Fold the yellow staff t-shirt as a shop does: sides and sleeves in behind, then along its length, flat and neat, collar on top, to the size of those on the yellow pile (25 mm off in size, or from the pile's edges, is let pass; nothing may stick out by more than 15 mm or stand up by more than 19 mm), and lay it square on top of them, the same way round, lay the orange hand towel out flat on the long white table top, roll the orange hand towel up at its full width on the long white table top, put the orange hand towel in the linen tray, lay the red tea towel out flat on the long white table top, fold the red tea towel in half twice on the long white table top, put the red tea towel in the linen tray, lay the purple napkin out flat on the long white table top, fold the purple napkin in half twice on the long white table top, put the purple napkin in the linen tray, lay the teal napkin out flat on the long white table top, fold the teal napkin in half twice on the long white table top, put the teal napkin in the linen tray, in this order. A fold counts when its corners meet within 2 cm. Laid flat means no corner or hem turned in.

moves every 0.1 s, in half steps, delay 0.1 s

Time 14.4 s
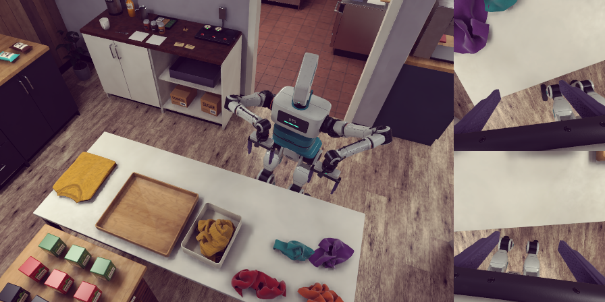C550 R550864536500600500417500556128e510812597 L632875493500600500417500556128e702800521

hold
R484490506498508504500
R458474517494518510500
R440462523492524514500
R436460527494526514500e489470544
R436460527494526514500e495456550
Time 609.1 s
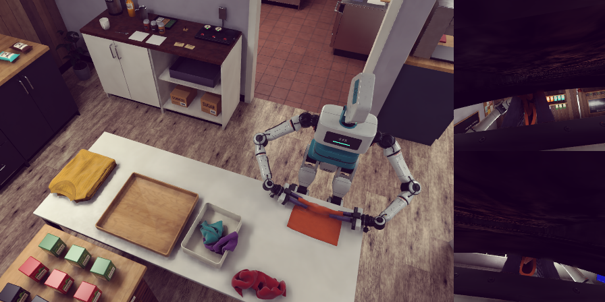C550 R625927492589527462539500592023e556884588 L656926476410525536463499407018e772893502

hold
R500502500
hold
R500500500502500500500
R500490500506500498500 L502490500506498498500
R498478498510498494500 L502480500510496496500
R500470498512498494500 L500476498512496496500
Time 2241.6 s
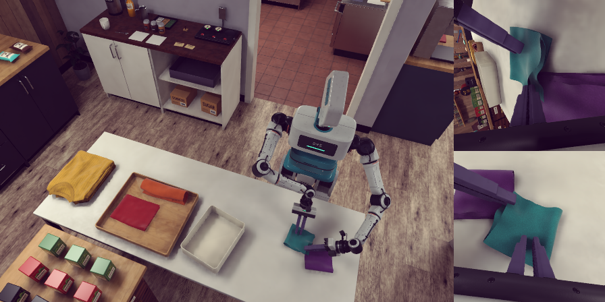C550 R605929447484584447404500529013e548844501 L611927422417553517551585489002e711876470

hold
hold
hold
R500488500
R502474500
R502470502
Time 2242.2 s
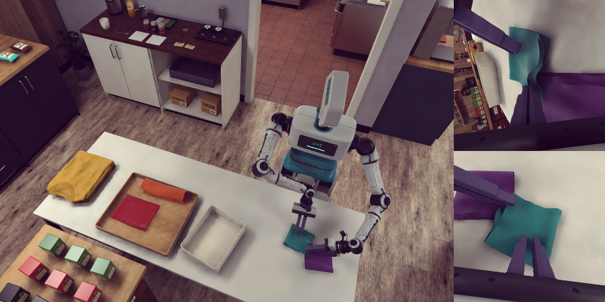C550 R605927447484584447404500529013e548843501 L611927422417553517551585489002e711876470

R502472500500500500497
R514476490492500498500
R526480480486500494495
R532482473484502492500e516502494
R534482471482502492500e518502494
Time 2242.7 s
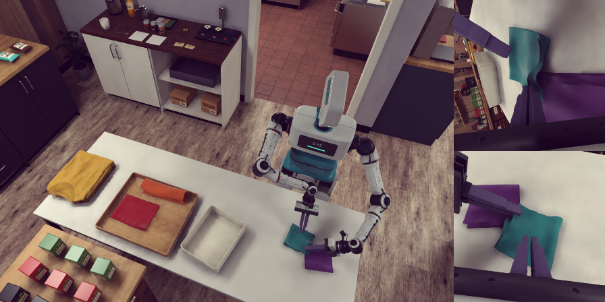C550 R610920443487579441405506529006e549841500 L611927422417553517551585489002e711876470

R532482471482500492500e518506496
R532486473484500492500e518508496
R532498471490500496500
R534508471496500498503
R535512469498500500503
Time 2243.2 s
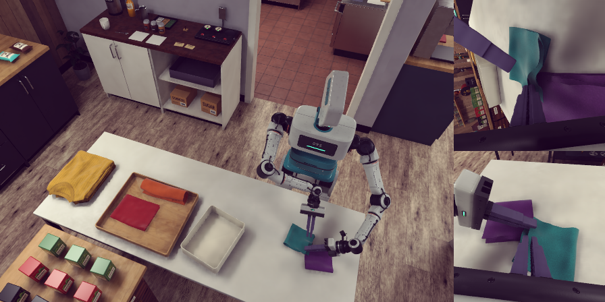C550 R618918435490573432405514529006e556844498 L611927422417553517551585489002e711876470

R532514471500500500503
R520516482500500500503
R506518494
R498520500
R498520500e502506500
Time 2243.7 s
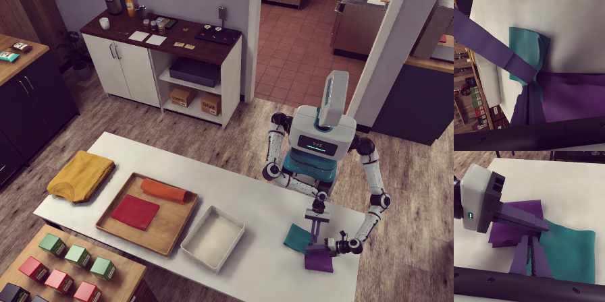C550 R623923431489573432405513529009e562848498 L611927422417553517551585489002e711876470

R500520500e504504500
R502518498500498500503
R500520498500500500503
R500520500500500500503
R500512500500500500503
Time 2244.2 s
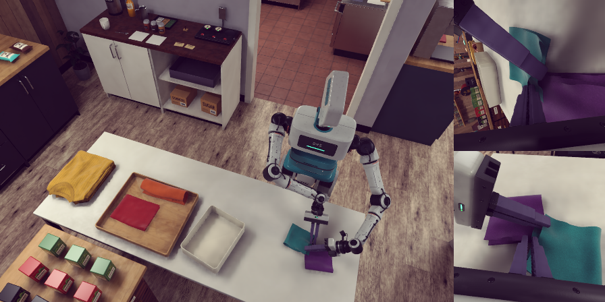C550 R623928430490572432405513529009e564850498 L611927422417553517551585489002e711876470

R500504500500500498503
R500504502500500498495
hold
hold
R498504500502500500500
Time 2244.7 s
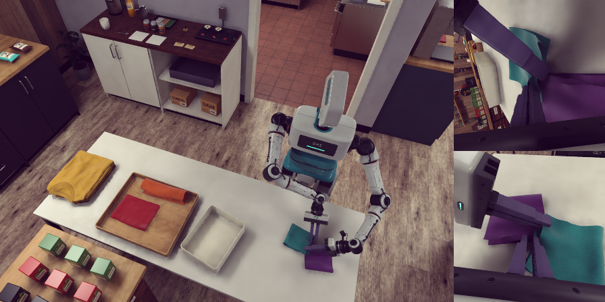C550 R623929430490572431405514529003e563850499 L611927422417553517551585489002e711876470

hold
R500502502
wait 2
L502494498
L506488498
L508488498
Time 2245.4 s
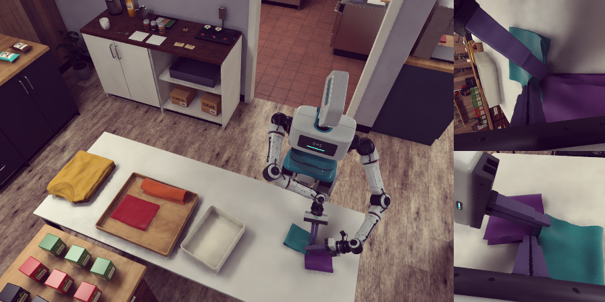C550 R623929430490572431405514528003e563850499 L612926422417553517552585489002e712876470

L506494500
L504498500
L506498498
L508498498
L508500498
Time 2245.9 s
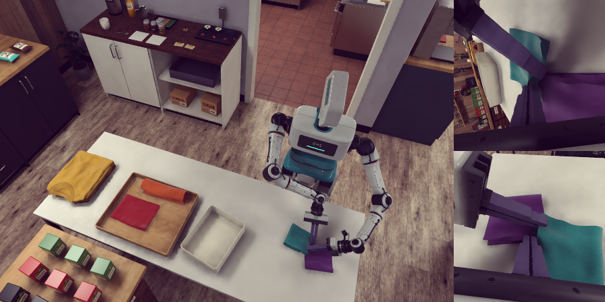C550 R623929430490572431405514528003e563850499 L614925422417553517551585489002e713876470

L508500500
L510500500
L508500500
L508500500
hold
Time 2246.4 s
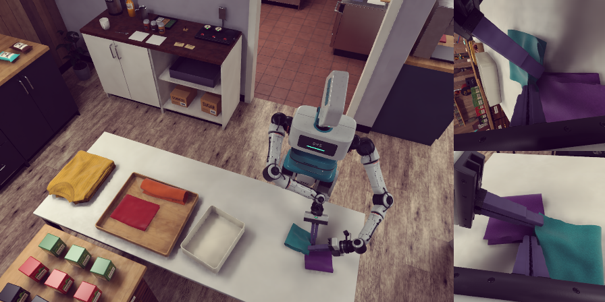C550 R623929430490572432405514528003e563850499 L616925422417553517551585489002e715876471

hold
hold
hold
L500504500
L500508500
L500510500e488514508
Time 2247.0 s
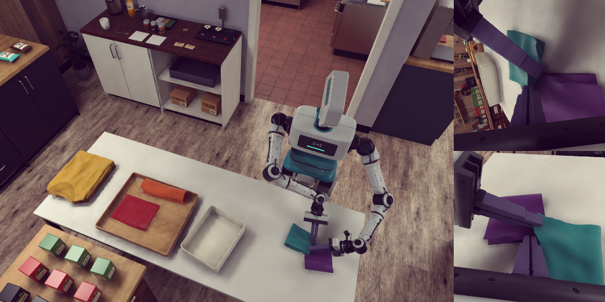C550 R623929430490572432405514528003e563850499 L616926422417552517551585489002e714876471

L500510500e484522514
L500510500e480524514
L500510500e480522514
Le486514510
hold
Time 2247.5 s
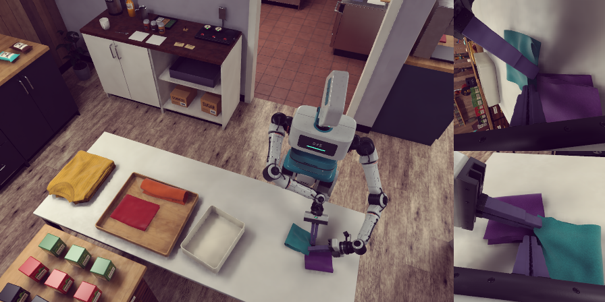C550 R623929430490572432405514528003e563850499 L616928422416552517551585489002e710881474

hold
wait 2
R502484504
R502468508
R504458508
R500460508e494474494
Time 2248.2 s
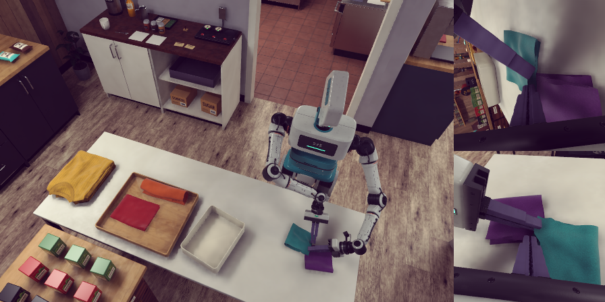C550 R623924432490572432405514529003e562848498 L616928422417552517551585489002e710881474

R484476500504500502500
R464490491508502502500
R456498485512502502500
R456500485512502502500
R456500485510502500500
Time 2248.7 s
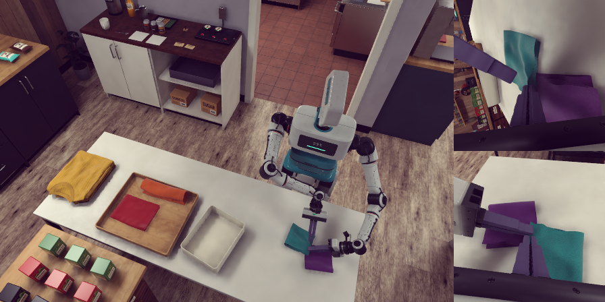C550 R616920430488577437405511530003e556843498 L616928422417552517551585489002e710881474

R458500487510502500500
R472508488
R490516492e502500498
R498522496500500502500
R498522494
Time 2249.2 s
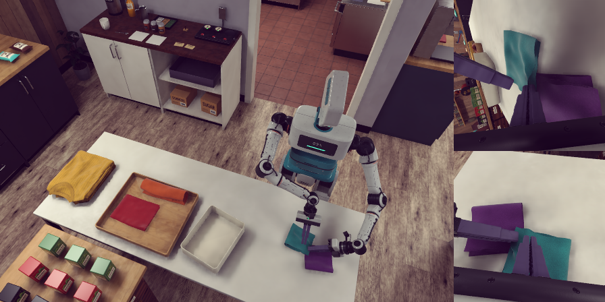C550 R608922428488580441406509532003e553842499 L616928422417552517551585489002e710882474

R496522494
R496520496
R498522496
R498520496
R492512502
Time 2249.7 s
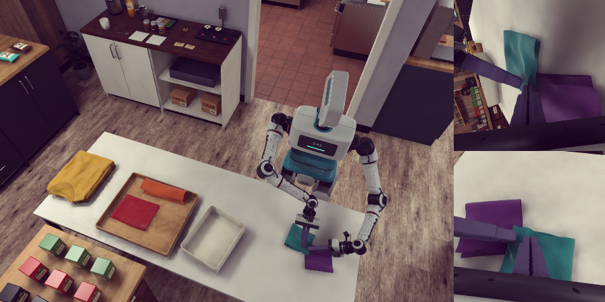C550 R608928426487580441406508532003e555846499 L616928422417552517551585489002e710882474

R484506506
R478504508
R480502508
R482500508
R482500508
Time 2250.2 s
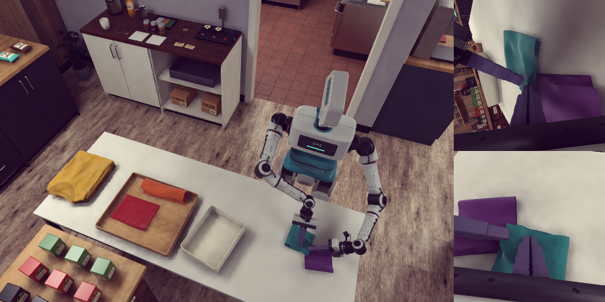C550 R603929428487580441406508532003e550846501 L616928422417552517551585489002e710882474

R480500506e484490504
R480500506
R482500506
R482500508
R482500508
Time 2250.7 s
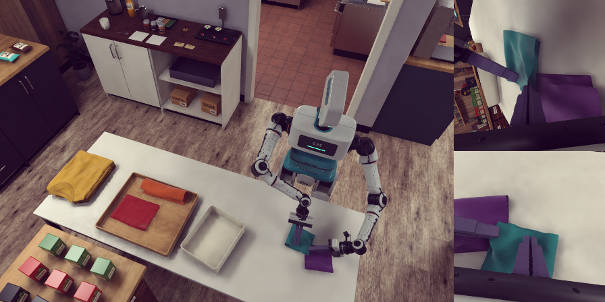C550 R598929430487580441406508532003e545845503 L616928422417552517551585489002e710881474

R482500508
R482502506
R482502506
R478502508
R474502510
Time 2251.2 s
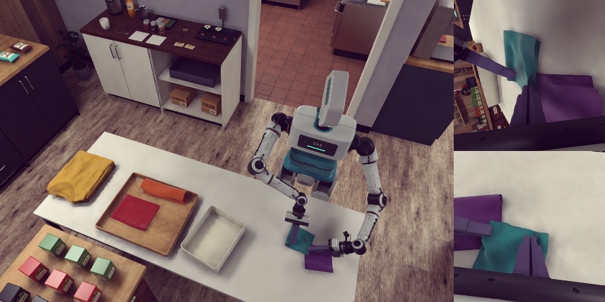C550 R594929432488580441405509531001e541844505 L616928422416552518551585489002e710881474

R476504510
R482502506
R482500506e486490506
R480500508
hold
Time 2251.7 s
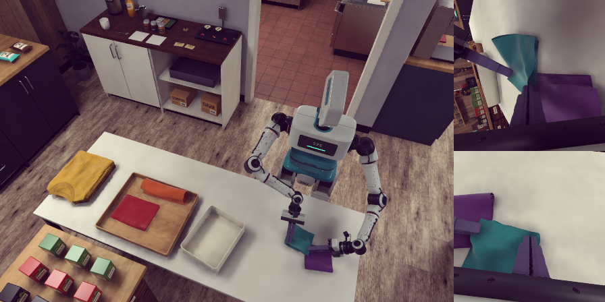C550 R588929435487580441406508532003e536843507 L616928422417552518551585489002e710881474

hold
hold
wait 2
R498502500
R498504500
R498504500
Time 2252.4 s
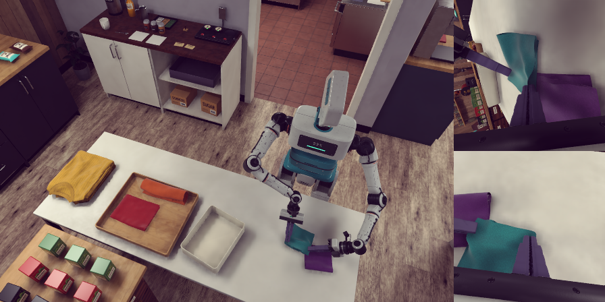C550 R587929435487580441406508532003e536843508 L616928422417552518551585489002e710881474

hold
R498502500
hold
R500502500
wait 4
L500498500
L500494500500500500514
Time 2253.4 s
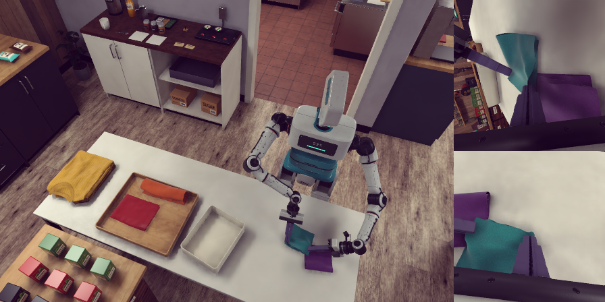C550 R587929435487580441406508532003e536843508 L616928422417552518551585489002e710881474

L500492498500500500505
L498492498500500500507
hold
L498496500500500500508
L496496502
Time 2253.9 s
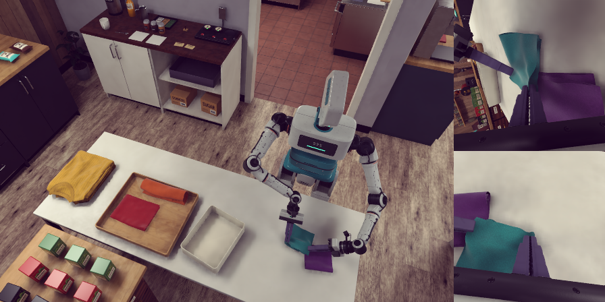C550 R587929435487580441406508532003e536843508 L616927422417552518551585489012e710881474

L498496502
L504498500
L510498498
L512498498
L512498498500500500504
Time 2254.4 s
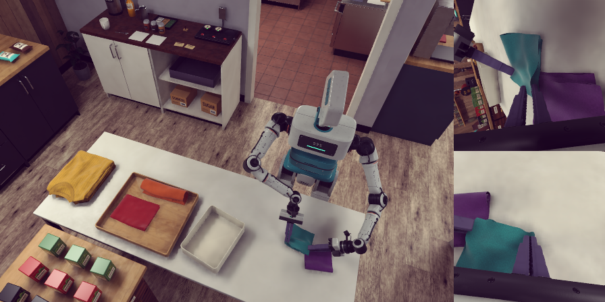C550 R587929435487580441406508532003e536843508 L617926422417552517551585489012e711881474

L512498498
L514498498
L514498498
L512496498500500500514
L512482496
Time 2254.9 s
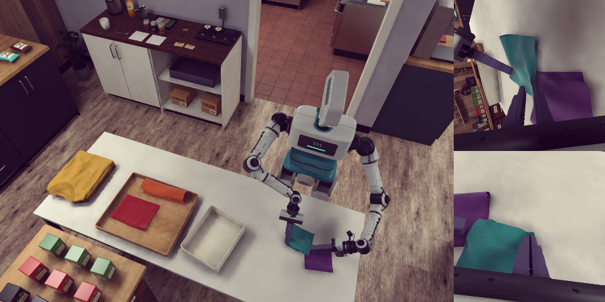C550 R587929435487580441406508532003e536843508 L621925421417553517551585489025e713880475

L512466496500500500513
L514458494
L512460496
L508476498
L502492500
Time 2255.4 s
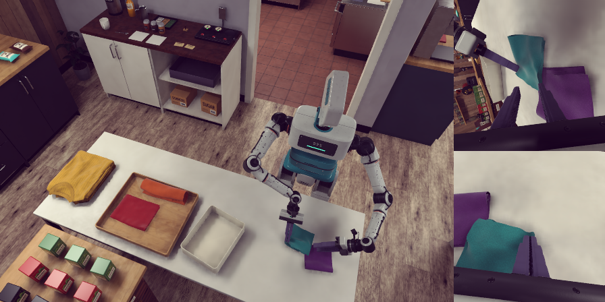C550 R587929435487580441406508532003e536843508 L624916420417553517552585489040e717877474

hold
hold
R500492500
R500484502
R500480502
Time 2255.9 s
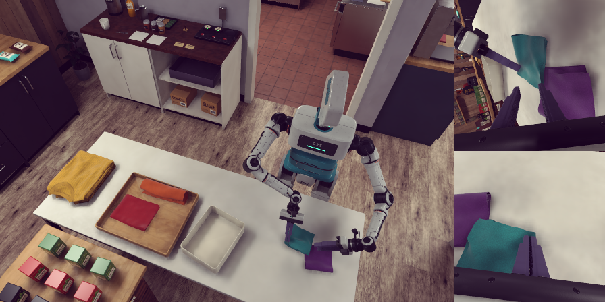C550 R587928435487580441406508532003e535842508 L624916420417553517551585489040e717877474

R500480502
R500480502
R500478504500500500512
R494468520e484476506
R489458538500500500524e472468512
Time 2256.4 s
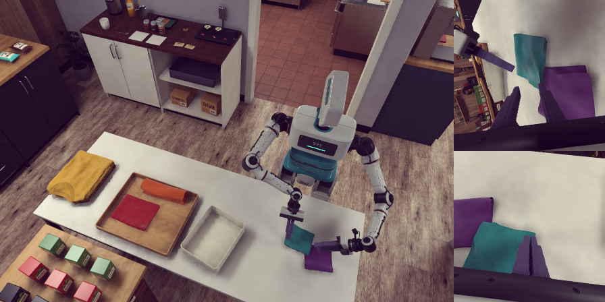C550 R587921437487580441406509532015e533838509 L624916420417552517551585489040e717877474

R487452544e468468519
R487452544500500500512e470472520
R487450544e470466520
R487458544e474474520
R490472526
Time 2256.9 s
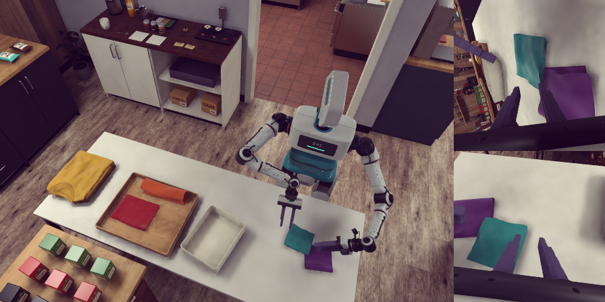C550 R583908450488580441405509531039e524830514 L624916420417553517551585489040e717878474

hold
hold
hold
hold
hold
hold
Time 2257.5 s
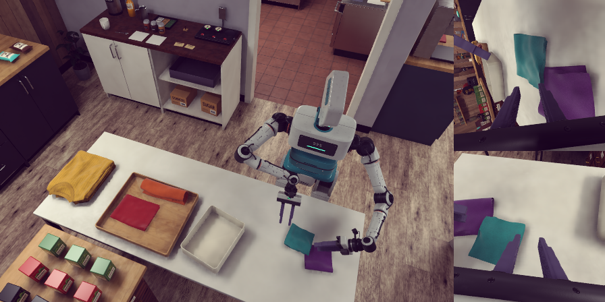C550 R583907451488580441406509532039e524829515 L624916420417553517551585489040e717877474

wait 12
B498500500
B491500500
B477500500
B462500500
L502496504 B451500500
B446500500
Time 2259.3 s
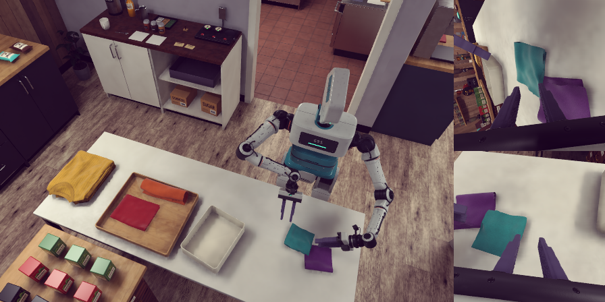C550 R588907462488580441406509532039e529829529 L629916431417553518551585489040e723877488

B446500500
B453500500
B464500500
B479500500
hold
